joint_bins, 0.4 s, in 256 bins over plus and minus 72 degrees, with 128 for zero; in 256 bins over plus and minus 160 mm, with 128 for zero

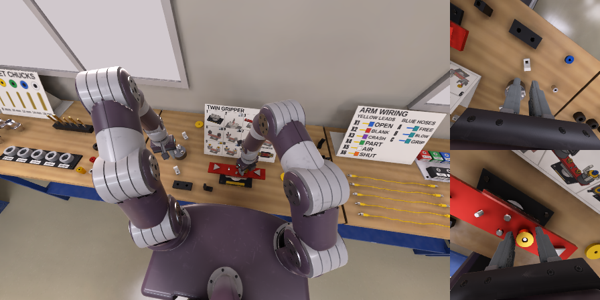R joints -24 39 30 96 0 15 162, 394 -39 87, 0 0 -100, 66 -75 0, 40. L joints 24 22 26 109 0 23 -4, 371 329 182, 0 0 -100, -36 93 0, 19. Torso joints 844. Base. Head 8 57. Camera 12 12 856, 53 8 -84, 14 -99 0

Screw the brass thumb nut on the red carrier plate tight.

128 128 128 128 128 128 87 108 128 128 128 128 128 128 128 53 128 128 128 128 128 128
